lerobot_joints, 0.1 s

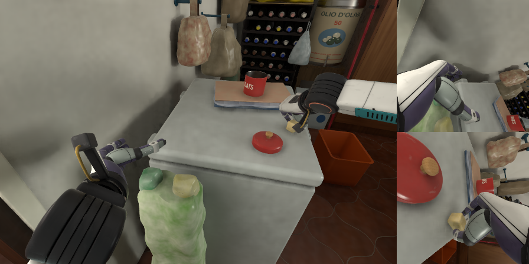R joints 45 88 -49 106 41 -54 20, 511 -561 32, 4 -55 -83, 100 8 0, 18, tips 15 21 122, 16 72 123, 6 36 87, -8 31 78, -19 33 71. L joints 31 12 -46 135 -12 -83 135, 494 -62 127, 57 -80 -17, -73 -59 34, 93, tips 15 10 122, 21 -103 119, 4 -105 123, -13 -106 119, -28 -101 98. Torso joints 311. Camera 147 -37 394, 73 -34 -59, -43 -90 0
{"right_j1.pos": 45.3, "right_j2.pos": 88.4, "right_j3.pos": -48.9, "right_j4.pos": 105.8, "right_j5.pos": 41.2, "right_j6.pos": -53.7, "right_j7.pos": 20.1, "right_grip.pos": 20, "right_thumb_x.pos": 15.2, "right_thumb_y.pos": 20.6, "right_thumb_z.pos": 121.9, "right_index_x.pos": 15.6, "right_index_y.pos": 71.8, "right_index_z.pos": 122.9, "right_middle_x.pos": 5.8, "right_middle_y.pos": 35.9, "right_middle_z.pos": 86.6, "right_ring_x.pos": -8.5, "right_ring_y.pos": 31.4, "right_ring_z.pos": 78.3, "right_little_x.pos": -18.7, "right_little_y.pos": 32.7, "right_little_z.pos": 71.0, "left_j1.pos": 30.6, "left_j2.pos": 11.8, "left_j3.pos": -46.5, "left_j4.pos": 135.1, "left_j5.pos": -12.1, "left_j6.pos": -83.0, "left_j7.pos": 134.5, "left_grip.pos": 100, "left_thumb_x.pos": 15.0, "left_thumb_y.pos": 9.7, "left_thumb_z.pos": 122.0, "left_index_x.pos": 21.3, "left_index_y.pos": -103.4, "left_index_z.pos": 119.1, "left_middle_x.pos": 4.0, "left_middle_y.pos": -104.9, "left_middle_z.pos": 122.9, "left_ring_x.pos": -12.6, "left_ring_y.pos": -105.6, "left_ring_z.pos": 119.4, "left_little_x.pos": -28.4, "left_little_y.pos": -101.5, "left_little_z.pos": 98.4, "t1.pos": 311.4}

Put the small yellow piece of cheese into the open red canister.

{"right_j1.pos": 45.3, "right_j2.pos": 88.4, "right_j3.pos": -48.9, "right_j4.pos": 105.8, "right_j5.pos": 41.2, "right_j6.pos": -53.7, "right_j7.pos": 20.1, "right_grip.pos": 12, "right_thumb_x.pos": 15.2, "right_thumb_y.pos": 25.6, "right_thumb_z.pos": 121.8, "right_index_x.pos": 15.6, "right_index_y.pos": 67.5, "right_index_z.pos": 122.9, "right_middle_x.pos": 5.8, "right_middle_y.pos": 35.8, "right_middle_z.pos": 86.7, "right_ring_x.pos": -8.6, "right_ring_y.pos": 31.3, "right_ring_z.pos": 78.7, "right_little_x.pos": -18.0, "right_little_y.pos": 32.9, "right_little_z.pos": 70.9, "left_j1.pos": 30.6, "left_j2.pos": 11.8, "left_j3.pos": -46.5, "left_j4.pos": 135.1, "left_j5.pos": -12.1, "left_j6.pos": -83.0, "left_j7.pos": 134.5, "left_grip.pos": 100, "left_thumb_x.pos": 15.0, "left_thumb_y.pos": 9.7, "left_thumb_z.pos": 122.0, "left_index_x.pos": 21.3, "left_index_y.pos": -103.4, "left_index_z.pos": 119.1, "left_middle_x.pos": 4.0, "left_middle_y.pos": -104.9, "left_middle_z.pos": 122.9, "left_ring_x.pos": -12.6, "left_ring_y.pos": -105.6, "left_ring_z.pos": 119.4, "left_little_x.pos": -28.4, "left_little_y.pos": -101.5, "left_little_z.pos": 98.4, "t1.pos": 311.4}
